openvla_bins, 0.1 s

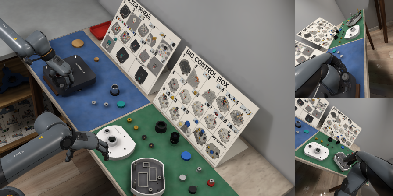R -203 187 1348, -8 70 71, 93 -20 30, 96, tips 17 -13 122, 29 106 123, 6 107 125, -18 107 121. L -375 -59 1777, -10 70 71, -95 -28 14, 28, tips 17 -24 123, 26 -69 125, 6 -69 124, -13 -40 67. Base. Camera 2180, 8 -70 -71

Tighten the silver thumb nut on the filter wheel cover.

128 128 128 128 128 128 255 128 128 128 128 128 128 128 128 128 128 128 128 128 127 128 128 123 123 77 128 128 128 128 128 128 128 128 128 128 128 128 128 128 128
